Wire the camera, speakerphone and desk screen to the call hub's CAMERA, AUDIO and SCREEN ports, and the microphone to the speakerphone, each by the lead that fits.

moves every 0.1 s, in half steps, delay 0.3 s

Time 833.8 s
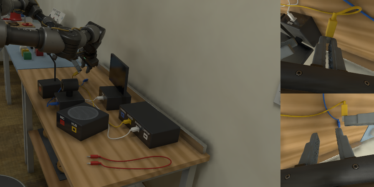C522 R441624618479581555428449547031e437567522 L432633634563566459508547588007e338559690

L529502489443460519500
L528502491452468515500
L524502492465476511500
L518500493476484508500
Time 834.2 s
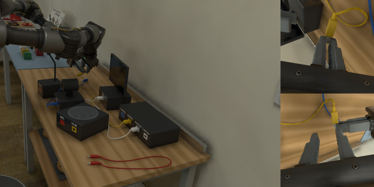C522 R441624618479581555428449547031e437567522 L438633632569556455471579554007e340563689

L509498498487492504500
hold
hold
hold
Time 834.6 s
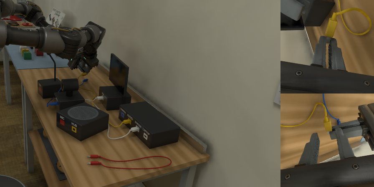C522 R441624618479581555428449547031e437567522 L442634630572551453458586528007e343566688

R499504504
R496510509
R493518515498500500500
R492524519496500499500
R491528523496502497500
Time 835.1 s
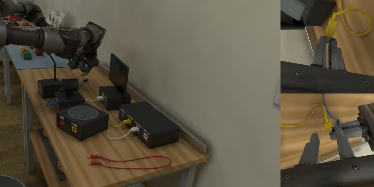C522 R441625619479581555428449547031e437567522 L442634630572551453458586528007e343567688

R491528523
R490528518e481498523
R491522513e491490515 L500500498
R496516507e497488505
